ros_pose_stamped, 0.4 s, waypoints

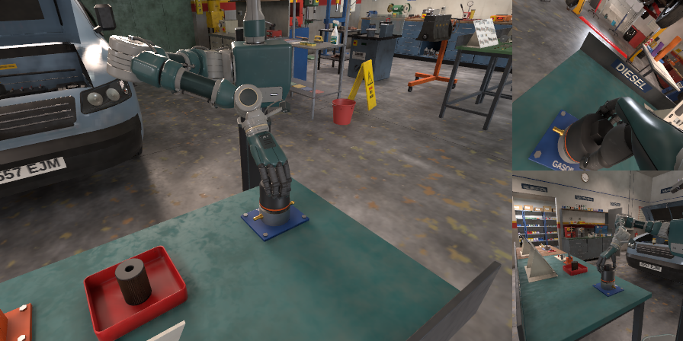R 517 -12 114, 0 0 -100, 93 38 0, 73, tips 15 3 126, 21 92 126, 4 92 125, -13 88 122, -28 91 109. Base. Camera 1160 -119 531, -86 8 -50, 11 99 -3
pose: {position: {x: 0.5169, y: -0.0120, z: 0.1143}, orientation: {x: -0.557, y: -0.831, z: 0.002, w: 0.002}}
gripper: {position: 0.0735}
thumb: {thumb_x: 0.0152, thumb_y: 0.0034, thumb_z: 0.1264}
index: {index_x: 0.0211, index_y: 0.0921, index_z: 0.1258}
middle: {middle_x: 0.0036, middle_y: 0.0918, middle_z: 0.1251}
ring: {ring_x: -0.0127, ring_y: 0.0883, ring_z: 0.1219}
little: {little_x: -0.0280, little_y: 0.0905, little_z: 0.1087}
base: {forward: 0.0000, left: 0.0000, turn_left: 0.000}

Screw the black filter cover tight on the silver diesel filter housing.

pose: {position: {x: 0.5192, y: -0.0121, z: 0.1130}, orientation: {x: -0.863, y: -0.505, z: 0.001, w: 0.000}}
gripper: {position: 0.0585}
thumb: {thumb_x: 0.0166, thumb_y: 0.0357, thumb_z: 0.1246}
index: {index_x: 0.0201, index_y: 0.0714, index_z: 0.1253}
middle: {middle_x: 0.0038, middle_y: 0.0802, middle_z: 0.1242}
ring: {ring_x: -0.0127, ring_y: 0.0882, ring_z: 0.1219}
little: {little_x: -0.0279, little_y: 0.0890, little_z: 0.1094}
